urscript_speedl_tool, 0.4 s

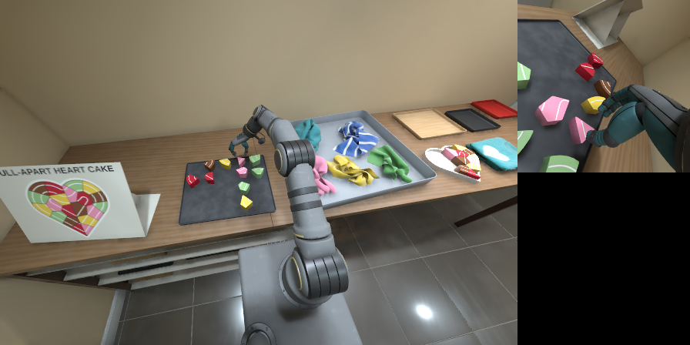R -88 584 573, 0 100 0, -100 0 -9, 35, tips 13 15 104, 18 63 106, 4 63 105. Base. Head -10 52. Camera 677, 0 79 62, 100 0 0

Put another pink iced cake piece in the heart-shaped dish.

speedl(in_tool([0.000, 0.000, 0.025, 0.00, 0.00, 0.00]), a=5)
rq_move(145)
set_thumb([0.000, 0.000, 0.000])
set_index([0.000, 0.000, 0.000])
set_middle([0.000, 0.000, 0.000])
set_base([0.000, 0.000, 0.000])
set_head([0.00, 0.00])
